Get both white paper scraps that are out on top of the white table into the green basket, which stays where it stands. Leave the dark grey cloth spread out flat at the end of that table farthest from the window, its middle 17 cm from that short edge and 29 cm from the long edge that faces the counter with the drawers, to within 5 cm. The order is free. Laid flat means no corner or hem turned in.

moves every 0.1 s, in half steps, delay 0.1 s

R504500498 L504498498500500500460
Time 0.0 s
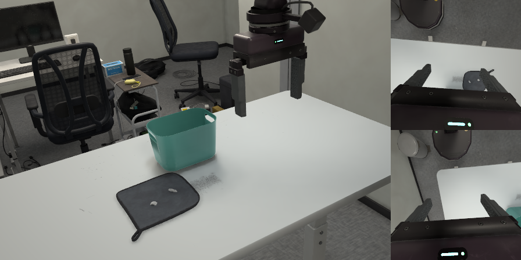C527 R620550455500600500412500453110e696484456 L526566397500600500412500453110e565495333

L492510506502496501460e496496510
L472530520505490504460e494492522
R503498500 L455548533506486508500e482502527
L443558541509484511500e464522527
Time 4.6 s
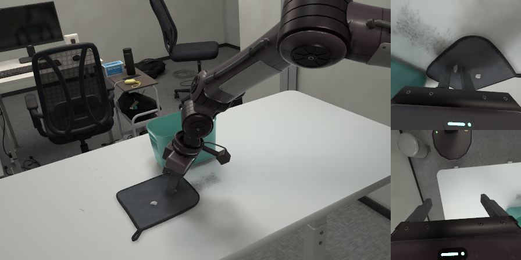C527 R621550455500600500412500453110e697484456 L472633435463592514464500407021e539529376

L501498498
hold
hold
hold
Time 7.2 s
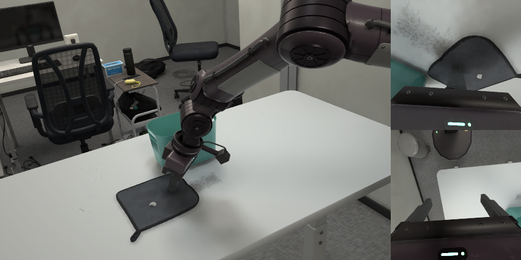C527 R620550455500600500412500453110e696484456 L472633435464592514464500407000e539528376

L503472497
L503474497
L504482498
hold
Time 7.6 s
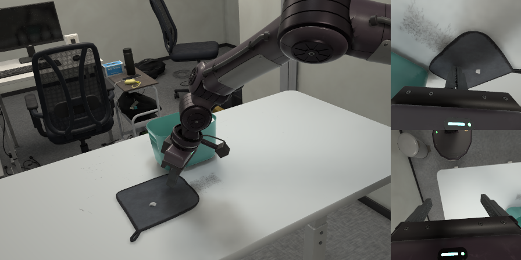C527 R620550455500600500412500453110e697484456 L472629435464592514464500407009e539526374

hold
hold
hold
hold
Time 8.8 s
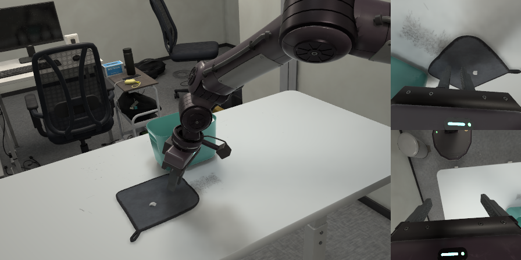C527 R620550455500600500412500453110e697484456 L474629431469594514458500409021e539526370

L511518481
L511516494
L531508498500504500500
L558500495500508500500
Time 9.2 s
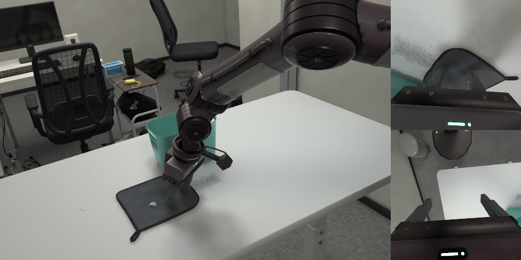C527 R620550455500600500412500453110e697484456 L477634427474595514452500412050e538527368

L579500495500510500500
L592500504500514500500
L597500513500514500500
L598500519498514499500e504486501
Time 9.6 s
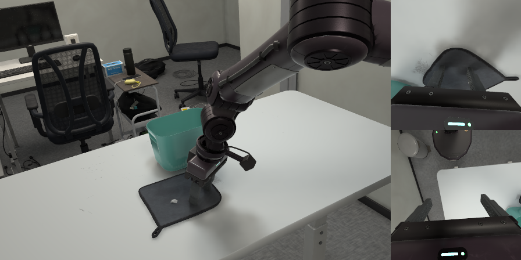C527 R621550455500600500412500453110e697484456 L492634427475595517445500417050e539525360

L598500524498514499500
L597500526500514500500
L590500525500512500500
L579500521500512500500
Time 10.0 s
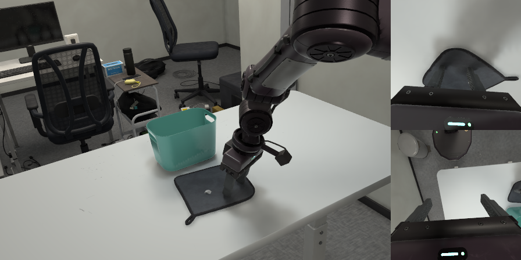C527 R620550455500600500412500453110e696484456 L513634433477595519436500423050e540522360

L564500518500510500500
L545496513498506499500
L523482507
L502468501501496498490
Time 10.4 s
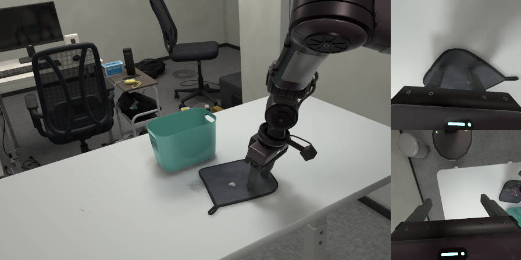C527 R620550455500600500412500453110e696484456 L526633437478595520431500428050e540520364

L482472500501486498472
L467488498497476497500
L460496500497470497500
L457500500498470496500
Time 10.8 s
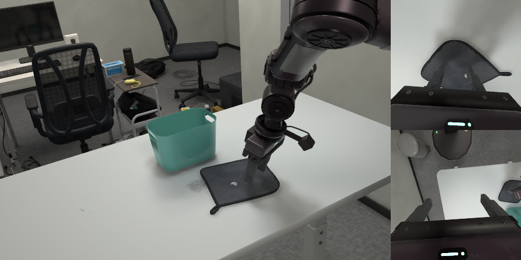C527 R620550454500600500412500453110e696484456 L523629437478596518439500421050e541519364

L459500499500470497500
L463498497498472499500
L473496498498478499500
L482498500498486499500
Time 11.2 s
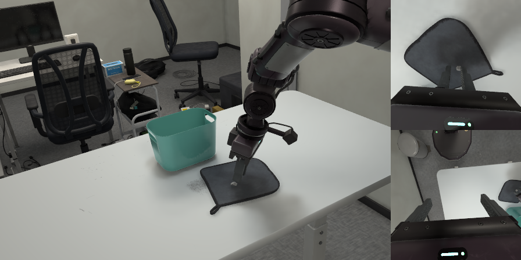C527 R620550455500600500412500453110e696484456 L513629437477597511458500409022e540520368

L493498499500492500500
L498498499
hold
hold
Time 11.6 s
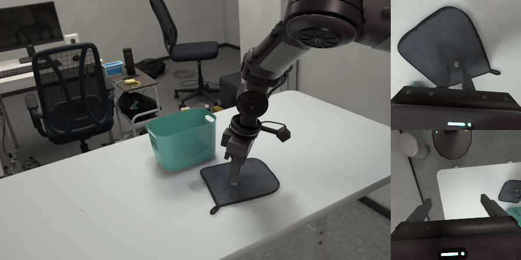C527 R620550455500600500412500453110e696484456 L511629437477597509465500406022e540520370

L500508497498502499500
L497518497
L498518499
L501512498
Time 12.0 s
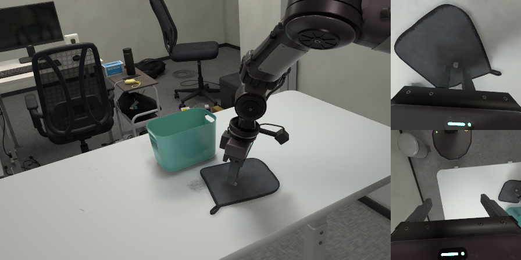C527 R620550455500600500412500453110e696484456 L510632437478597509464500407022e540521371

L503506500
hold
hold
L503498497499500502497
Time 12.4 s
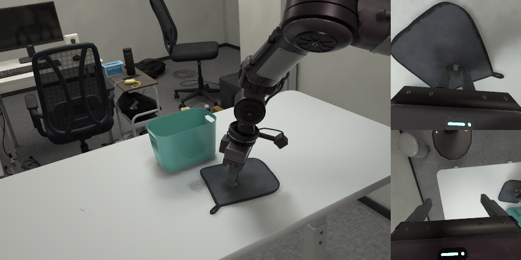C527 R620550455500600500412500453110e696484456 L510634437478597509464500407022e540522372

L503498497499500502496
L503498500500500500509
hold
L503498497500500500497
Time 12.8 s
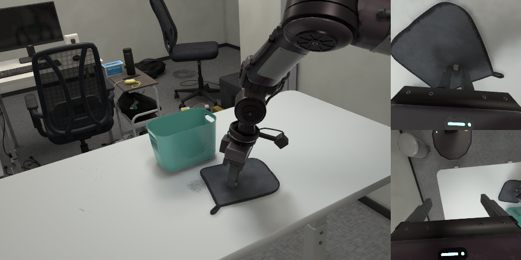C527 R620550455500600500412500453110e696484456 L510634437477597508464500407018e540522372

hold
hold
L503498500500500500497
L503498500500500500497
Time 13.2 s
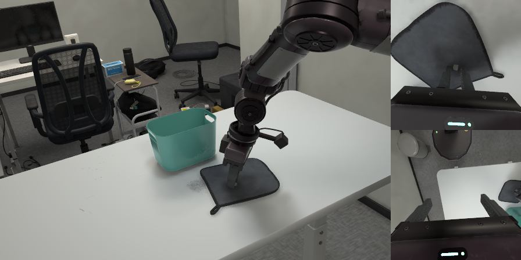C527 R620550455500600500412500453110e696484456 L510634437477597508464500407015e540522372

hold
hold
hold
hold
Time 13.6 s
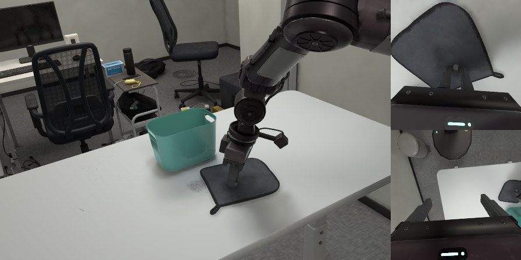C527 R620550455500600500412500453110e696484456 L510634437478597508464500407014e540522372

L501498498500500500497
hold
hold
L504498498
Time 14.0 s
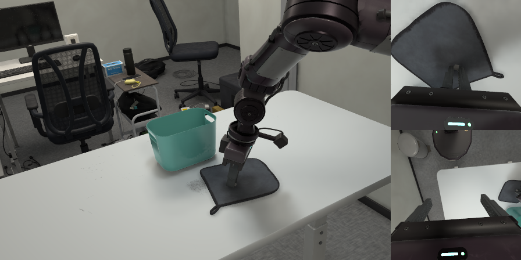C527 R620550455500600500412500453110e696484456 L509634437478597508464500407011e540522372

hold
L503498500500500500496
L503498500500500500509
hold
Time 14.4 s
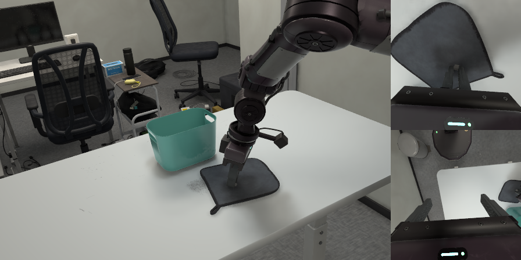C527 R620550455500600500412500453110e696484456 L510634437478597508464500407010e540522372

L503498497502500501490
hold
L501498498500500500509
L503498500
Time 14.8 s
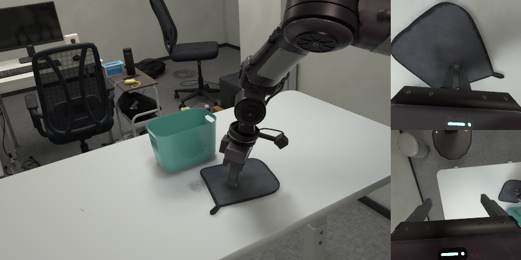C527 R620550455500600500412500453110e696484456 L510634437478597509464500407011e540522371

hold
L503498500500500500490
hold
L503498497500500500509
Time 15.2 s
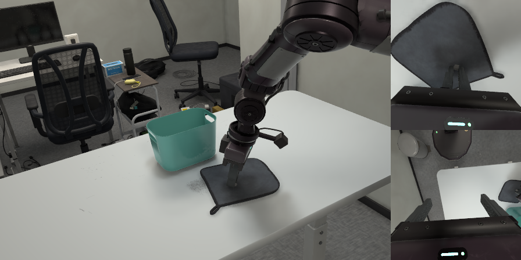C527 R620550455500600500412500453110e696484456 L510634437478597508464500407010e540522372

hold
hold
L503498500
hold
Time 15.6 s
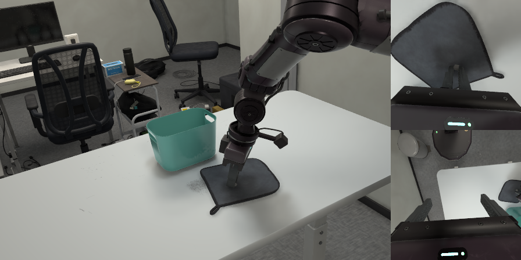C527 R620550455500600500412500453110e696484456 L510634437478597508464500407011e540522372

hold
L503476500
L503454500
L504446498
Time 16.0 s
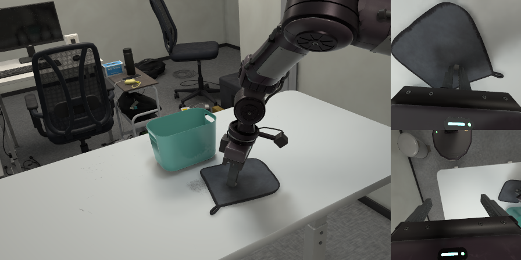C527 R620550455500600500412500453110e696484456 L510632437478597508464500407011e540521371

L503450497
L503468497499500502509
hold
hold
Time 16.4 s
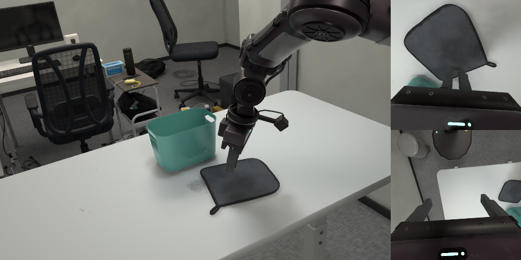C527 R621550455500600500412500453110e696484456 L510622437478597508464500407011e541518368

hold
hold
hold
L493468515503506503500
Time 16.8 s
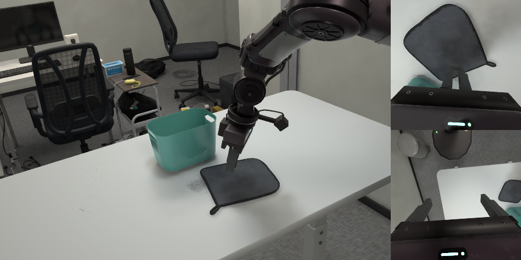C527 R620550455501600500412500453110e696484456 L510623437477597508464499407012e541518368

L480440533506512508500e512474511
L472422544506514511500
L467416553508516512500
L459422565508518512500
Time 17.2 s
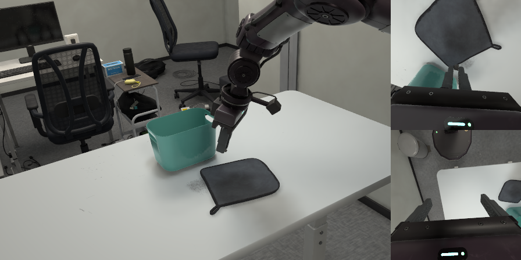C527 R620550455500600500412500453110e696484456 L504610445473595514456501410011e543513369

L454434574508520515500e506500539
L447456582508520515500e502514552
L444476586509518514500
L445500585508516512500
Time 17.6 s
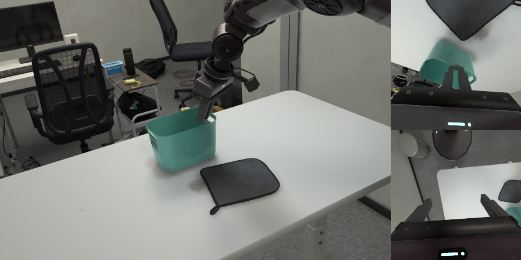C527 R621550455500600500412500453110e696484456 L495598459467592523445501417011e545512377

L451526574506514511500
L465554552506510508500
L479572527
L489570512503502503500
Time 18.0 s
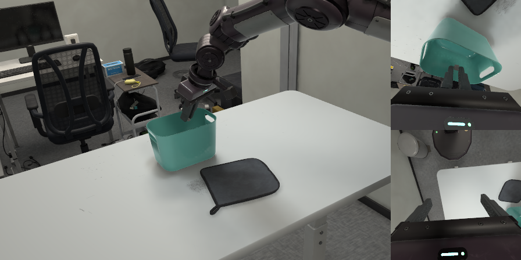C527 R620550455500600500412500453110e696484456 L484604476464588530436500423011e546519391

L496554505e509522535
L500528500e515504532
L504506498
L505498497
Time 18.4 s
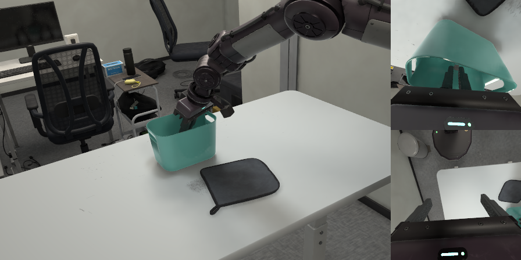C527 R620550455500600500412500453110e696484456 L481616478463587532435500424011e547524397

hold
hold
hold
L503498497
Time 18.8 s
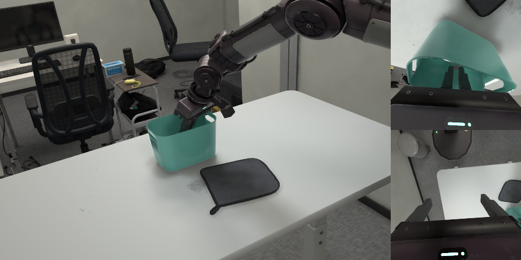C527 R620550455500600500412500453110e696484456 L481616478463587532435500424011e547524397

L503498497
L503498497
hold
hold
L503498497500500500517
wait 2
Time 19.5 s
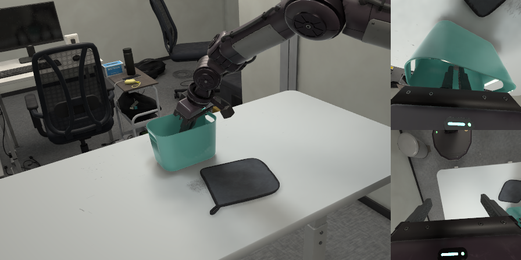C527 R620550455500600500412500453110e696484456 L481616477463587532435500424011e547524397

hold
hold
hold
L505480497
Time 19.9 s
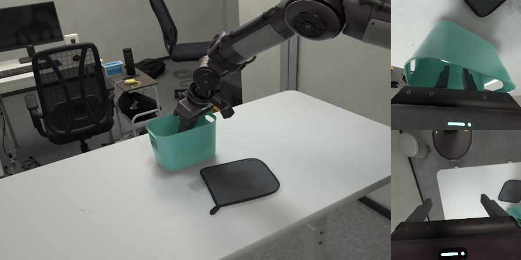C527 R620550455500600500412500453110e696484456 L481616477463587532435500424028e547524397

L510450495e498488487
L520424486e494474468
L534412474498500499500e497460458
L551426460497502497522e499456449
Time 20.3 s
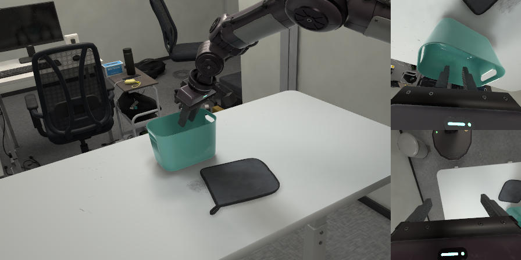C527 R620550455501600500412500453110e696484456 L484605475463587532435501424028e546520392

L570458444495504496500
L579486431494504495500
L584500428492506493500
L583514429492506493500
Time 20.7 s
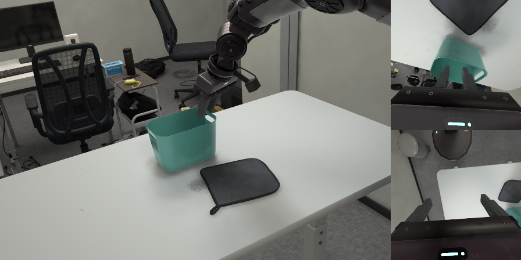C527 R621550455500600500412500453110e696484456 L499597463467589530433500426028e545511376

L580528432491504492500
L572548438491506492500
L560572449492506493500
L546588463494506492500
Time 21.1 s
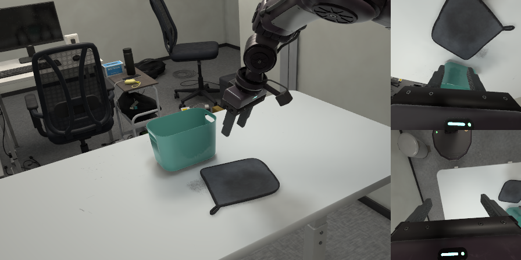C527 R621550455500600500412500453110e696484456 L515605449473593526430500429050e544512363

L532596472494506492500
L524588481494504495500
L516566488495502496500
L512538492497502497500
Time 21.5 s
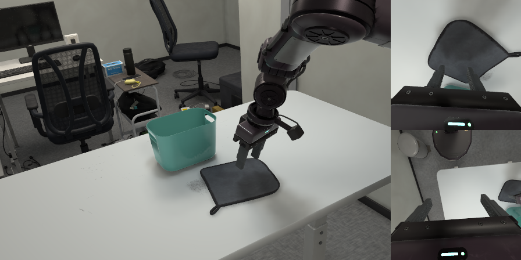C527 R620550455501600500412500453110e696484456 L521625444478595523427500431050e541518364

L508514494
hold
hold
hold
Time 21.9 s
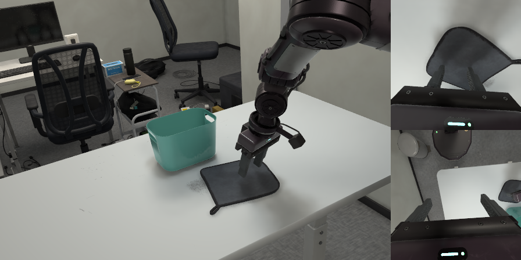C527 R621550455500600500412500453110e696484456 L522629443479595522427500432050e540520365

hold
L502498501
L503498503
hold
hold
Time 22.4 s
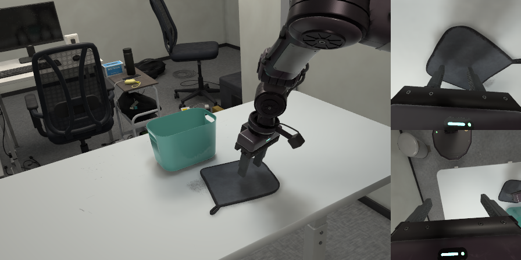C527 R620550455500600500412500453110e696484456 L522629443479595522427500432050e540520366

hold
L503512497
L503526497502500501500
L501524498
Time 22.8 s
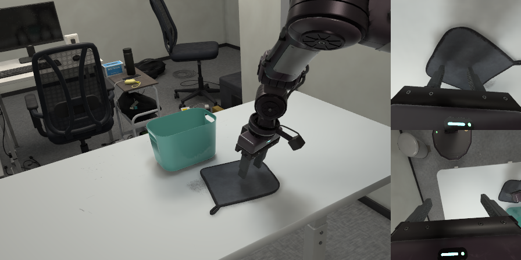C527 R621550455500600500412500453110e696484456 L522631443479595522427500432050e540520366

L506514500
L525506508
L545500518
L559500530
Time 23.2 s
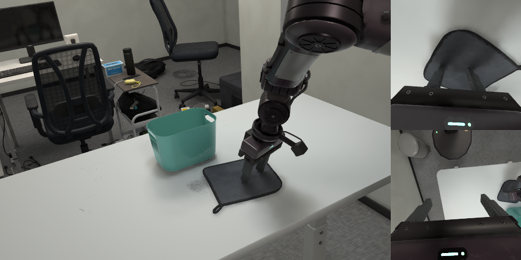C527 R620550455500600500412500453110e696484456 L525634445479595523427500432050e540522369

L565500541
L561500545
L552500540
L541500533
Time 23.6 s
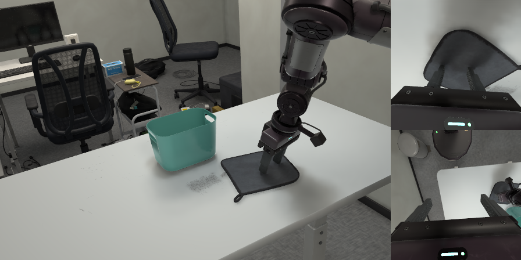C527 R621550455500600500412500453110e696484456 L536634453478595523427500432050e542520379

L530500523501502498500
L516500512
L506500502
hold
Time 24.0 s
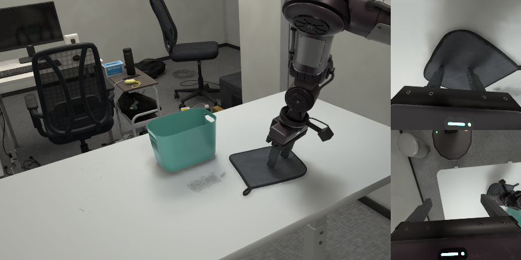C527 R620550455500600500412500453110e696484456 L542634458479595523426500432050e544520385

hold
L498478499500502500500
L494460498500506500490
L481466497500518500473
L470482495500528500500
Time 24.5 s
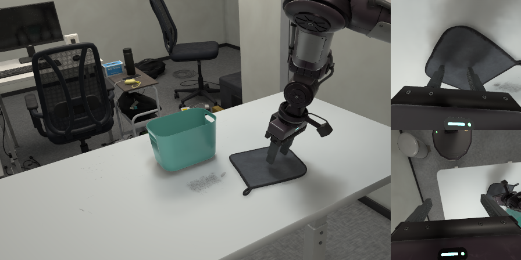C527 R620550455500600500412500453110e696484456 L542630458480595524425500434050e544518383

L461492496500532500500
L460496494500534500500
L461496496502536501500
L463496497502536501500
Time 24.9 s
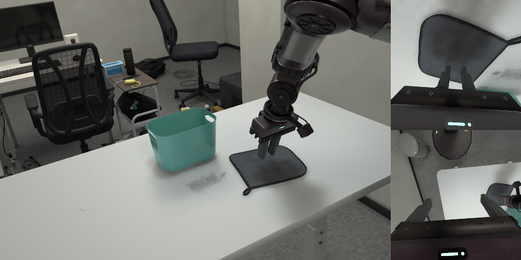C527 R620550455500600500412500453110e696484456 L535628457485595527413500451023e542518376

L463496494499534502500
L463496494499534502500
L461496496500536500500
L460498494500536500500
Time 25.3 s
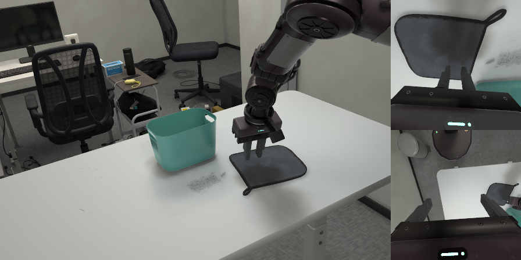C527 R620550455500600500412500453110e696484456 L525627456493595530402500479023e541518373

L460498491500534500500
L460500489500534500500
L458504484502534501500
L456508480502532501500
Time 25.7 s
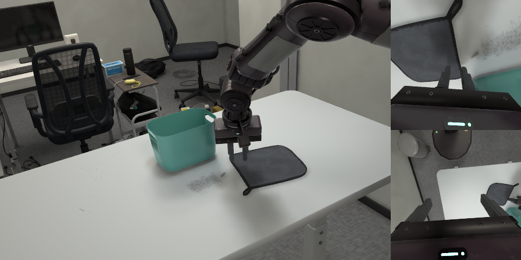C527 R620550455500600500412500453110e696484456 L515627455502595531400500506023e541519374

L460510479500526500500
L469508481500518500500
L484504488499510502500
hold
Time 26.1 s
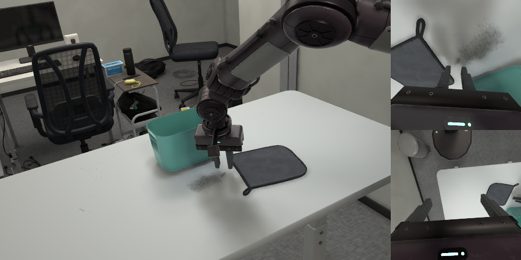C527 R620550455500600500412500453110e696484456 L506630451509595530404500526023e541522376

hold
L504496498
hold
hold
